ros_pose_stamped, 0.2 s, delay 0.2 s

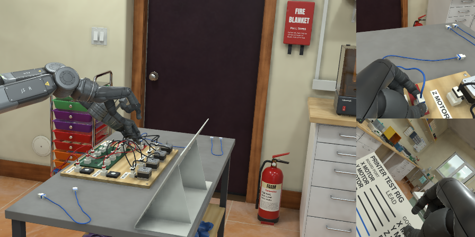R 595 -355 1150, 55 0 -84, 81 25 53, 10, tips 15 29 124, 15 65 125, 6 43 74, -10 40 66, -21 39 59. L 667 213 907, 58 -25 -78, -41 -91 -1, 2, tips 16 -36 124, 16 -60 125, 7 -45 64, -10 -43 57, -22 -42 52. Base. Camera 498 -1672 1498, 17 95 -25, 99 -16 5
right_pose: {position: {x: 0.5952, y: -0.3546, z: 1.1505}, orientation: {x: 0.585, y: 0.759, z: 0.175, w: 0.226}}
right_gripper: {position: 0.0104}
right_thumb: {thumb_x: 0.0150, thumb_y: 0.0289, thumb_z: 0.1240}
right_index: {index_x: 0.0149, index_y: 0.0654, index_z: 0.1252}
right_middle: {middle_x: 0.0064, middle_y: 0.0431, middle_z: 0.0739}
right_ring: {ring_x: -0.0100, ring_y: 0.0398, ring_z: 0.0662}
right_little: {little_x: -0.0215, little_y: 0.0391, little_z: 0.0594}
left_pose: {position: {x: 0.6670, y: 0.2128, z: 0.9071}, orientation: {x: 0.921, y: -0.202, z: 0.327, w: 0.066}}
left_gripper: {position: 0.0017}
left_thumb: {thumb_x: 0.0160, thumb_y: -0.0357, thumb_z: 0.1240}
left_index: {index_x: 0.0156, index_y: -0.0598, index_z: 0.1253}
left_middle: {middle_x: 0.0066, middle_y: -0.0450, middle_z: 0.0642}
left_ring: {ring_x: -0.0101, ring_y: -0.0426, ring_z: 0.0569}
left_little: {little_x: -0.0219, little_y: -0.0415, little_z: 0.0516}
base: {forward: 0.0000, left: 0.0000, turn_left: 0.000}

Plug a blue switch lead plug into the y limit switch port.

right_pose: {position: {x: 0.5959, y: -0.3548, z: 1.1501}, orientation: {x: 0.585, y: 0.759, z: 0.174, w: 0.227}}
right_thumb: {thumb_x: 0.0149, thumb_y: 0.0290, thumb_z: 0.1240}
right_index: {index_x: 0.0150, index_y: 0.0658, index_z: 0.1252}
right_middle: {middle_x: 0.0063, middle_y: 0.0433, middle_z: 0.0742}
right_ring: {ring_x: -0.0100, ring_y: 0.0399, ring_z: 0.0660}
right_little: {little_x: -0.0212, little_y: 0.0391, little_z: 0.0595}
left_pose: {position: {x: 0.6670, y: 0.2128, z: 0.8990}, orientation: {x: 0.922, y: -0.202, z: 0.324, w: 0.066}}
left_gripper: {position: 0.0000}
left_thumb: {thumb_x: 0.0158, thumb_y: -0.0526, thumb_z: 0.1181}
left_index: {index_x: 0.0186, index_y: -0.0419, index_z: 0.1184}
left_middle: {middle_x: 0.0065, middle_y: -0.0449, middle_z: 0.0627}
left_ring: {ring_x: -0.0102, ring_y: -0.0430, ring_z: 0.0561}
left_little: {little_x: -0.0215, little_y: -0.0417, little_z: 0.0513}
base: {forward: 0.0000, left: 0.0002, turn_left: 0.000}
